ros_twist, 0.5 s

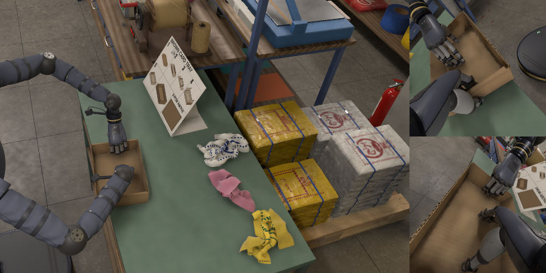R 522 -55 855, 1 3 -100, 22 97 4, 96, tips 15 -13 121, 21 106 124, 4 107 125, -13 107 122, -28 105 102. L 538 144 860, 2 17 -98, 9 98 18, 4, tips 16 -45 123, 22 -63 123, 4 -65 123, -12 -64 121, -28 -67 109. Base. Camera 313 -1116 2270, 33 62 -72, 93 -36 11

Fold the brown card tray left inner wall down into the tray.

right_twist: {linear: {x: 0.000, y: 0.000, z: 0.000}, angular: {x: 0.00, y: 0.00, z: 0.00}}
right_gripper: {position: 0.090}
right_thumb: {thumb_x: 0.000, thumb_y: 0.000, thumb_z: 0.000}
right_index: {index_x: 0.000, index_y: 0.000, index_z: 0.000}
right_middle: {middle_x: 0.000, middle_y: 0.000, middle_z: 0.000}
right_ring: {ring_x: 0.000, ring_y: 0.000, ring_z: 0.000}
right_little: {little_x: 0.000, little_y: 0.000, little_z: 0.000}
left_twist: {linear: {x: -0.001, y: 0.002, z: -0.001}, angular: {x: -0.63, y: 0.07, z: 0.01}}
left_gripper: {position: 0.000}
left_thumb: {thumb_x: 0.000, thumb_y: -0.001, thumb_z: -0.002}
left_index: {index_x: 0.000, index_y: 0.000, index_z: 0.000}
left_middle: {middle_x: 0.000, middle_y: 0.000, middle_z: 0.000}
left_ring: {ring_x: 0.000, ring_y: 0.000, ring_z: 0.000}
left_little: {little_x: 0.000, little_y: -0.002, little_z: 0.000}
cmd_vel: {linear: {x: 0.000, y: 0.000}, angular: {z: 0.000}}
